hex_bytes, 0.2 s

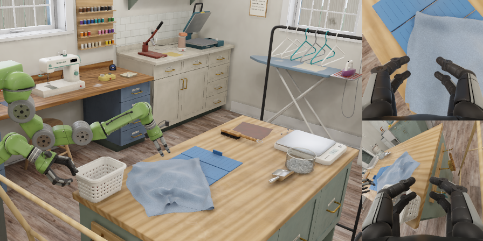R -403 840 1491, 84 53 -1, -31 48 -82, 28, tips 19 -22 146, 18 22 147, -18 22 147, -18 -22 147. L -46 923 1962, 44 88 15, 26 3 -97, 54, tips 18 35 146, 18 -35 147, -18 -35 147, -18 35 147. Camera 1924, 2 36 93, 100 -5 0

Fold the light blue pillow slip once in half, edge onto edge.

800800800800800800C698008008008008008008008008008008008005BE8417388066A77B7955800800800800811804800800800800800800
